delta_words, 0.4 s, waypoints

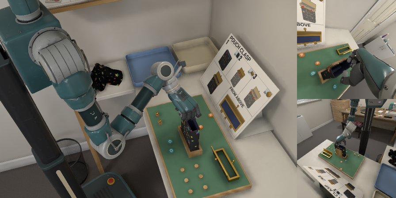R 79 875 741, 0 100 0, 75 0 -66, 19, tips 17 23 106, 17 70 108, 6 43 73, -10 41 64, -22 40 58. Base. Camera 1066, -6 72 69, 100 9 0

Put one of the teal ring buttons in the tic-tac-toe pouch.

R left 6 up 10 tipaway 0t500500500i500500500m500500500r500500501l501499501 B500500500
